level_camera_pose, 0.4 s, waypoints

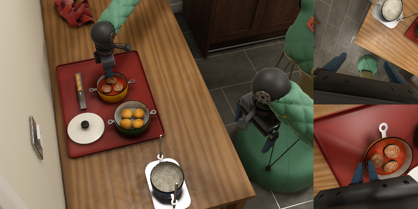R -193 1094 961, 0 100 0, 27 0 -96, 15. L 268 865 534, 0 100 0, -52 0 86, 110. Camera 1153, 0 81 59, 100 0 0
R452773490500600500527500404015 L567716383500600500448500586110

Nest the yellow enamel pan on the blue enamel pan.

R452773490500600500527500404000 L567716384500600500448500586110
